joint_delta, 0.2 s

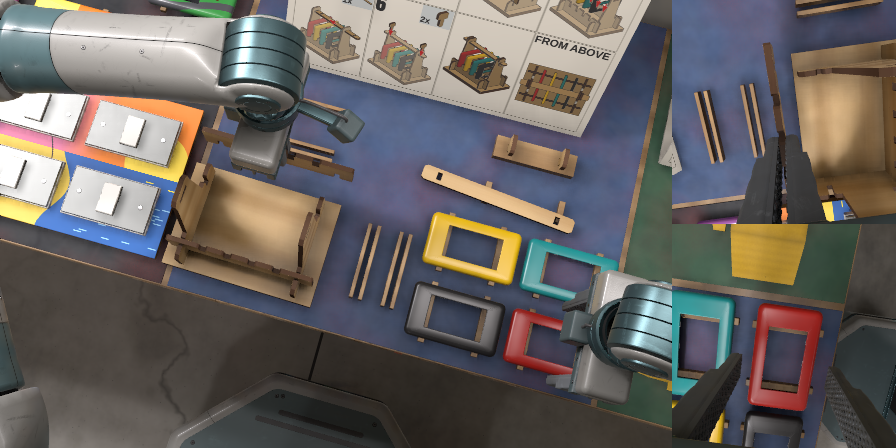R joints 102 58 -98 141 -85 86 -7, 400 -255 60, 0 0 -100, -100 0 0, 81. L joints 95 36 -85 116 97 -96 -10, 526 144 104, 1 0 -100, -100 1 -1, 5. Torso joints 575. Base. Camera 269 17 1001, 21 4 -98, 27 -96 2

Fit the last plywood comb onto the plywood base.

L493523503564504505535495 B500500500
